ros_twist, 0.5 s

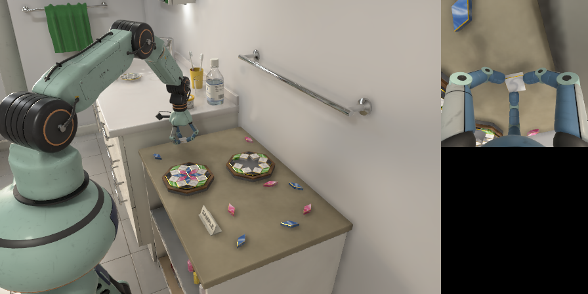R 452 424 39, 0 0 -100, 85 53 0, 33, tips 0 -26 132, 21 12 132, -21 11 132. Base. Camera 73 -761 732, 37 78 -51, 90 -43 -1

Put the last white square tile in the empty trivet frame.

twist: {linear: {x: 0.153, y: -0.228, z: 0.021}, angular: {x: 0.00, y: -0.01, z: 0.19}}
gripper: {position: 0.018}
thumb: {thumb_x: 0.000, thumb_y: 0.000, thumb_z: 0.000}
index: {index_x: 0.000, index_y: 0.000, index_z: 0.000}
middle: {middle_x: 0.000, middle_y: 0.000, middle_z: 0.000}
cmd_vel: {linear: {x: 0.000, y: 0.000}, angular: {z: 0.000}}
